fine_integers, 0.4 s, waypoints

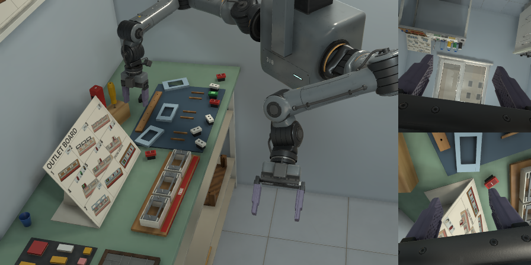R 406 -501 210, 13 7 -99, -54 84 -1, 72. L 511 431 420, 66 56 -50, -64 77 0, 94. Base. Camera 1136 1103 1403, -42 -66 -62, -81 58 -7
40647,-50110,21003,-8375,28738,505,7232,51145,43090,42015,-7261,19923,4172,9400,0,0,0

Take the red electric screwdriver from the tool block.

47344,-63348,26852,-7328,30340,102,7232,51145,43095,42014,-7262,19925,4172,9400,-2,21,1
